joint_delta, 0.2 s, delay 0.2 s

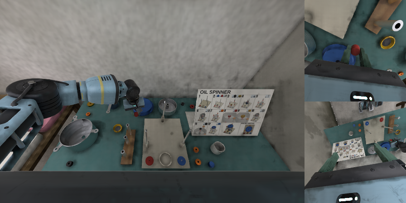R joints 20 139 33 102 148 -103 34, 303 -308 604, 0 0 -100, 0 100 0, 110. L joints 102 20 -107 79 88 -70 75, 528 103 101, 0 0 -100, -26 97 0, 26. Torso joints 474. Base. Camera 147 0 633, 67 0 -74, 0 -100 0

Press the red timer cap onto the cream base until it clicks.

R501500500501500500500500 L502500502501501498501474 B500500499
